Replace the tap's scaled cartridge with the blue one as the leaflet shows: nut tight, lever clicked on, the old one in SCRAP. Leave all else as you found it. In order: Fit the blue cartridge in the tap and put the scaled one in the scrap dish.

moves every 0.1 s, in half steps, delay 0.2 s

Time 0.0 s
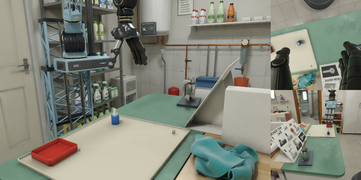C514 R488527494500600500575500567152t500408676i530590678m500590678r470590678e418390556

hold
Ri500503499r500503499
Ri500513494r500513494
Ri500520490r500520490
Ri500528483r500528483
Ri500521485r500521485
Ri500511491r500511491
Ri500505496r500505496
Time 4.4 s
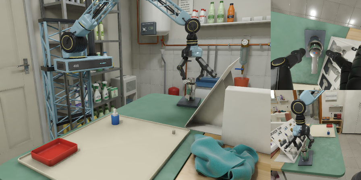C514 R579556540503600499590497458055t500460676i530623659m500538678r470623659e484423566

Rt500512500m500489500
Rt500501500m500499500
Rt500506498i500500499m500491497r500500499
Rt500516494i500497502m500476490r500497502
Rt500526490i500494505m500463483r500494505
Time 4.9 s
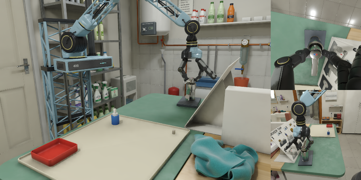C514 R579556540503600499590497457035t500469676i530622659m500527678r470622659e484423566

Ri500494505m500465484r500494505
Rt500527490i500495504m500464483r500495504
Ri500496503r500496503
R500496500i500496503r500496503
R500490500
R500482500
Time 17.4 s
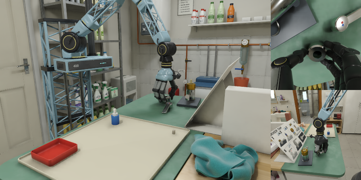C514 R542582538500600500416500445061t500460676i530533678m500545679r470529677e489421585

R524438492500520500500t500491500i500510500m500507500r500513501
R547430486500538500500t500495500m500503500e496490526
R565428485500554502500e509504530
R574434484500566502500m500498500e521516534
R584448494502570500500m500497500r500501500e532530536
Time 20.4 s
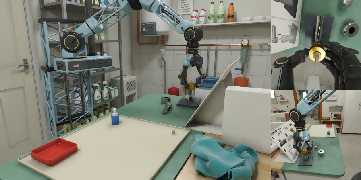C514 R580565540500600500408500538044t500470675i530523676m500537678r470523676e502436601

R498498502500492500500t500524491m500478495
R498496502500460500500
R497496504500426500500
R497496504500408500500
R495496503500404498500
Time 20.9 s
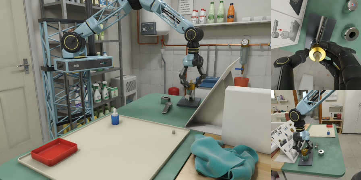C514 R580565540500600500401500511043t500470675i530517674m500537678r470522676e501434598

R495496503500404498500
R493496503500404500500
R493496503500404500500
R494496501500402500500
R492496501500400500500
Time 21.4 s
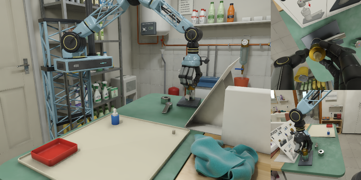C514 R580565541500600499428500430043t500470675i530517674m500537678r470521676e497430589

R492496499500400500500
R492496497502400500500
R492496497502400500500
R493496495500400500500
R493496493500400500500
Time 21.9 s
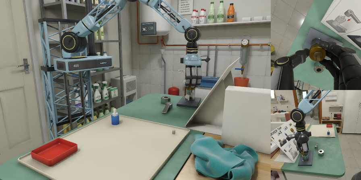C514 R579565542500600500513500401043t500471675i530517674m500537678r470521676e493427578

R493496493500400500500
R495496493500400500500
R495496493500400500500
R497496491500400500500
R497496491500400502500
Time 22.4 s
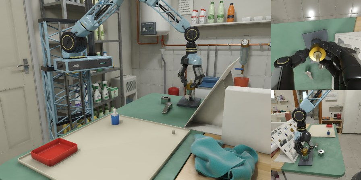C514 R578565541501600499587499451043t500471675i530517674m500537678r470521676e488427567

R499496492500400502500
R499496492500402500500
R501496494500404500500
R501496494500404502500
R503496494500404502500
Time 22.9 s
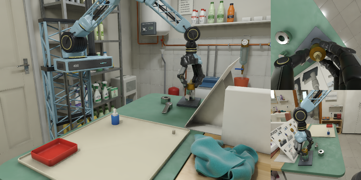C514 R578565540501600500592499539043t500471675i530518675m500538678r470522676e484428556

R503496496500406500500
R505496497500406500500
R504496499500404500500
R504496501498404500500
R502496502498406500500
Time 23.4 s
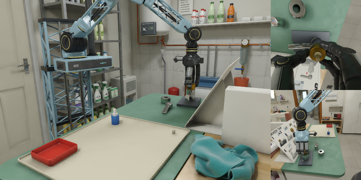C514 R578565539500600500527500596043t500471675i530518675m500538678r470521676e481433545

R502498502498408500500
R501498504500408502500
R501496504500408502500
R499496504500410500500
R499496506498410498500
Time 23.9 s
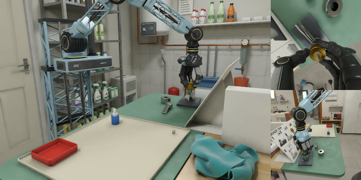C514 R579565539500600500444500583043t500471675i530518675m500538678r470521676e478439536

R497496506498410500500
R497498506500410500500e488528465
R497498506500430500500e486530463
R495496503500466500500
R495498503500490500500
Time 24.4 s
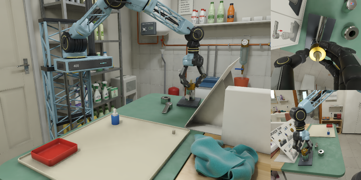C514 R580565540500600500402500519043t500471675i530517675m500537679r470521676e476446527

hold
hold
R498498500500500500500
Rt500523492i500497499m500477494
hold
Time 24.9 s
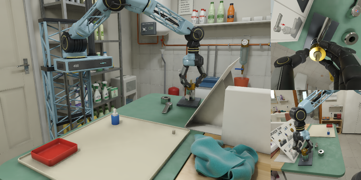C514 R580565540500600500401500513043t500471675i530517675m500537679r470521676e476447527

hold
R500500500500500500500
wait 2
R498498500
Rt500516495i500498499m500483497r500495499
R496498499500506498500t500505499i500499500m500495500r500499500
R494498501500512498500t500499500i500501500m500501500r500501500
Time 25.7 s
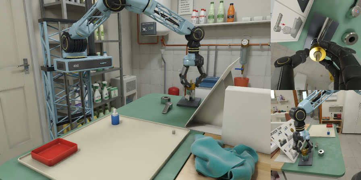C514 R580565540500600500401500513043t500471675i530517674m500538679r470521676e476447527

R494498501500512500500
R494498501500510500500i500502500m500501500r500501500
R496500499500510500500t500501499i500502500m500502500r500502500
R496500499500510500500t500499499i500504500m500504500r500504500
R498498500500510500500t500494500i500513502m500507500r500511501
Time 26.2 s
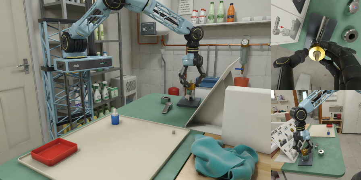C514 R579564540501600500403500523049t500467676i530519675m500539679r470523676e475445527

R498498500500516500500t500489500i500519503m500509500r500515502
R498500500500546500500t500488500i500518503r500514502
R498500500500574500500t500493500m500503499r500509501
R498498500500588500500m500500499r500505500
R498498498500592500500i500503500m500498499
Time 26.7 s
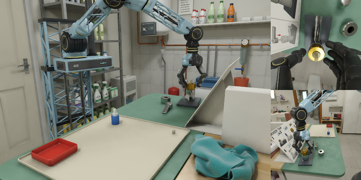C514 R579564540501600500416500554069t500456675i530539678m500548679r470539678e476442530

R498498498500592500500m500498500
R498500498500592500500m500497500
R498500500500592500500m500497500e509482528
R496500499500592500500m500497500
R498500500500592500500m500497500
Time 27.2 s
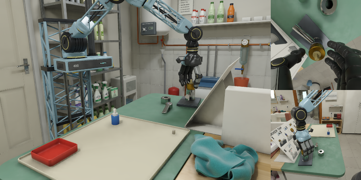C514 R579564540500600500487500599066t500456675i530542678m500545678r470542678e479436539

R498498500500592500500
R498500502500592500500
R498500502500592500500
R498500502500594500500
R498498502500596500500
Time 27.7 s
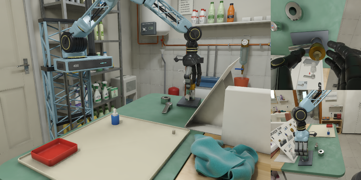C514 R578564540500600500567500574064t500456675i530542678m500542678r470542678e482431549

R500498502500596500500
R499498504500596500500
R500500502500596500500
R500498502500596500500
R500498502500596498500
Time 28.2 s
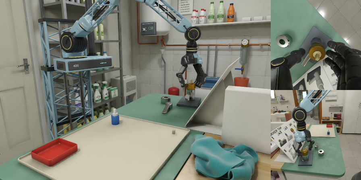C514 R578564540500600500600500493064t500456675i530542678m500542678r470542678e486428560

R500500502500596498500
R500500502500596500500
R502500500500596500500
R502500500500596500500
R502500500500596500500
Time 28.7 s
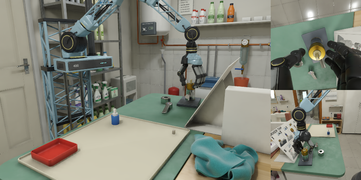C514 R578564541501600500556500417063t500456675i530542678m500542678r470542678e490426571

R502500500500594500500
R502500502500594500500
R502500500500596500500
R502498498500596500500
R502500498500596500500
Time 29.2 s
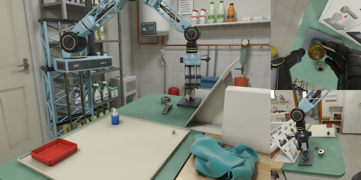C514 R579564541500600500469500405063t500456675i530542678m500542678r470542678e494428582

R500500498500596500500
R500500498500596500500
R500500498500596500500
R500500498500596500500
R500500498500596500500
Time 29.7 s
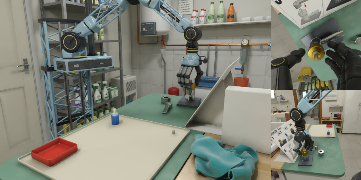C514 R579564540501600500406501466063t500456675i530542678m500542678r470542678e498431592

R498500498500596500500
R498500498500582502500
R500498498500544502500
hold
R498500500498500500500
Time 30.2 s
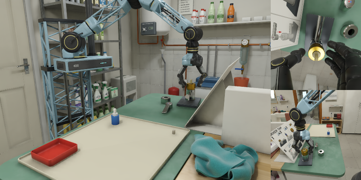C514 R579564540500600500408500538063t500456675i530542678m500542678r470542678e501434600

hold
hold
R500500500500496500500t500502500i500497500m500497500r500497500
R500500500500494500500t500506500i500494500m500494500r500494500
R500500500500492500500t500509500i500491500m500491500r500491500
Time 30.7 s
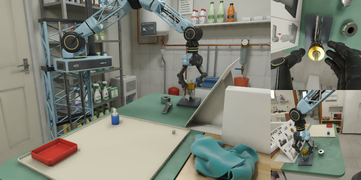C514 R579564540500600499407501537063t500456675i530541678m500542678r470541678e501434601

R500500500500492500500t500511500i500489500m500489500r500489500
R498500500500494500500t500503500i500499500m500498500r500498500
R500500500500494500500t500508498i500498499m500496499r500498499
R500500500500492500500t500516495i500494498m500491497r500494498
R500500500500486500500t500523492i500489497m500487496r500489497
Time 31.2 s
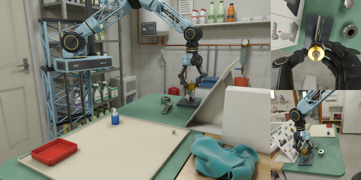C514 R579564540500600499405500532048t500465675i530533678m500536678r470532678e501434600

R500498500500458500500t500520493m500486497r500491498
R498498502500426500500t500523492i500490498m500481496r500491498
R496496501500408500500t500522493m500479496r500493499
R494496501500402500500t500523493m500478495
R494498501500400500500i500498500m500477495
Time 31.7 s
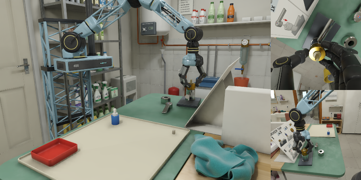C514 R580565541500600499401500484044t500469674i530519675m500536678r470520675e499432595

R494498501500402500500t500521494i500500501m500479496r500498500
R494498501502402500500t500517495i500502501m500483497r500501500
R492498499502402500500t500515496i500502501m500484497r500501500
R492498499500402500500t500512497i500503501m500486497r500502500
R492498497500402500500t500510498i500503501r500502501
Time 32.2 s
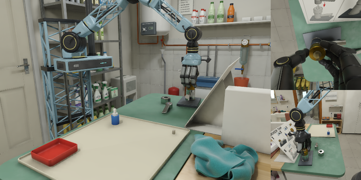C514 R579564541500600500453500412044t500470675i530520675m500537679r470521676e495428585

R492498497502402500500t500508498i500503501m500487498r500503501
R493500495502402500500t500507498m500486497
R495500495500400500500i500502500
R495500495500400500500m500487497
R495500495500402500500t500509498e480500448
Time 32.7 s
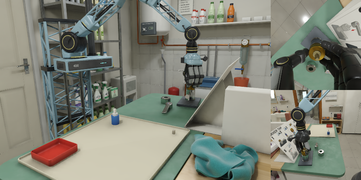C514 R579564541500600499541499409045t500468675i530523677m500536679r470523676e491426574

R497500495500402500500t500510497m500486497
R497500495500402500500t500511497i500499500r500499500
R497500495500402502500t500512497i500498500m500484497r500498500
R499500496500402502500
R499500496500402500500i500498500
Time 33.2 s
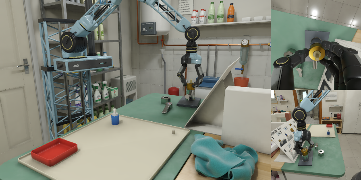C514 R578564541500600499597500477044t500469675i530524676m500536679r470523676e486427562

R499500496500402500500t500510497i500499500m500486497
R501500496500402500500t500508498i500501500m500487497r500501500
R501500496500404500500t500507498
R501500496500406502500t500506499i500502501m500488498r500502501
R500500498500408502500
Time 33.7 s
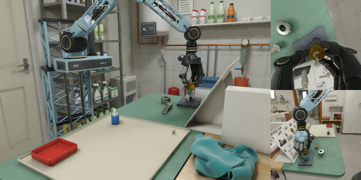C514 R578564540501600500578500563045t500469675i530523676m500537679r470523677e482430551

R502500498500408500500i500501500m500485497r500501500
R500500498500408500500m500487498
R500500498500408500500i500501500m500488498
R502500500500406500500t500506498r500501500
R500500500500406502500
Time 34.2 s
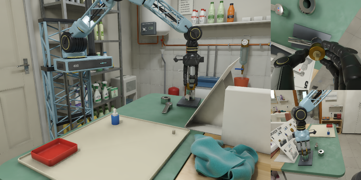C514 R579564540501600500502500600045t500468676i530524677m500536679r470524677e479435541

R500500500500408500500m500487497
R500500502500408500500t500507498
R500500502500410500500t500509498i500499500m500486497r500499500e490526466
R500500502498412500500t500511498i500498500r500498500e490526466
R500500502500412500500t500512497m500486497e491526470
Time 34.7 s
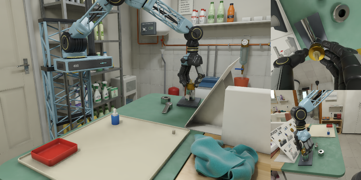C514 R579564540500600500425500566045t500467676i530525677m500535679r470524677e477441532

R498502502500414500500t500511497e489532468
R498502502500444500500t500510498m500488498e491526472
R498500502500480500500t500508498i500501500m500489498r500501500
Rt500508498i500502500r500502500
R498502502500500500500t500507498m500490498
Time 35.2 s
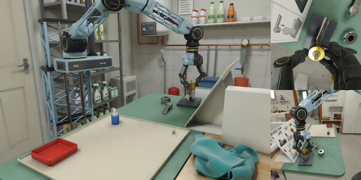C514 R579564540501600500401501514044t500467676i530523677m500535679r470523677e474447525

Rt500506498i500502500
Rt500506499i500501500m500491498
R498502502500506500500t500502499i500499500m500497499
R500502502500508500500t500501500i500499500m500501500
R500500500500510500500t500499500i500501500
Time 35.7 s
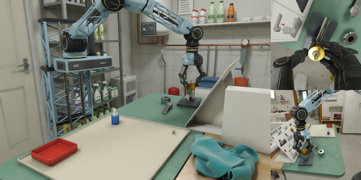C514 R579564540501600500401501515045t500466676i530525677m500535679r470525677e474447525

R500500500500510500500m500501500r500501500
R500500500500510500500t500499500i500502500m500501500r500502500
R500500500500514500500t500498500i500503500m500503500r500503500
R498500500500540500500t500494500i500508501m500506500r500509501
R498500498500570500500t500491500i500513501m500508500r500513501
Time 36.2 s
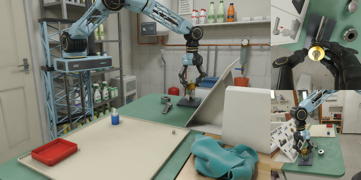C514 R579564540501600500403501525050t500464676i530527677m500537679r470526677e475446526

R498498498500586500500i500513501r500513501
R500498498500588500500m500502499
R498500500502590500500t500498500m500499499e506480523
R498498500500592500500m500498499r500502500e506480523
R496498497500592500500e507478530
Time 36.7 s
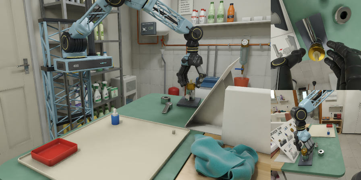C514 R579564540500600500447500585064t500456676i530541678m500544678r470541678e477440533

R496498499500592500500m500499500
R498498502500592500500
R498500500500592500500
R498500500500592500500
R498500502500592500500
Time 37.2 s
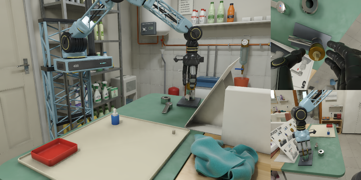C514 R579564540500600500530500595063t500456676i530541678m500542678r470541678e480434542

R498498502500592500500
R498498502500592500500
R498500502500594500500
R500500502500596498500
R500500502500596500500
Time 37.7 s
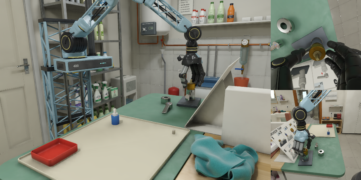C514 R578564540500600500593500538063t500456676i530541678m500542678r470541678e483430552

R500500502500596500500
R502500502500598500500
R502498502500598500500e512492535
R502498502500596500500e512494535
R500500500500596500500
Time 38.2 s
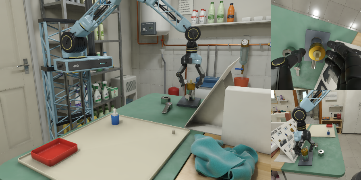C514 R578564541500600500586500450063t500456676i530541678m500542678r470541678e487427563

R500500502500596500500
R502500500500596500500
R502500500500596500500
R502500498500596500500
R500498500498598500500
